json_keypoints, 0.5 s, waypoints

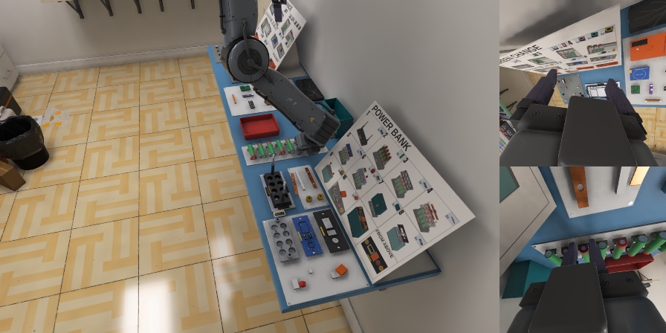R 265 -253 847, -1 46 -89, -100 -2 0, 25. L 325 329 1114, 20 30 -93, -41 -84 -35, 94. Base. Camera -84 -1002 1622, 14 67 -73, 98 -20 0
{"right": {"points": [266.1, -307.6, 954.0, 287.7, -252.5, 847.2, 243.0, -253.2, 847.1]}, "left": {"points": [300.5, 293.8, 1226.1, 301.4, 281.4, 1093.9, 348.0, 377.2, 1134.3]}, "base": [0.0, 0.0, 0.000]}

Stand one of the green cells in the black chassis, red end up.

{"right": {"points": [266.2, -307.2, 951.2, 275.4, -252.6, 844.3, 255.4, -252.9, 844.3]}, "left": {"points": [300.4, 293.7, 1226.1, 301.2, 281.3, 1093.8, 347.9, 377.1, 1134.2]}}
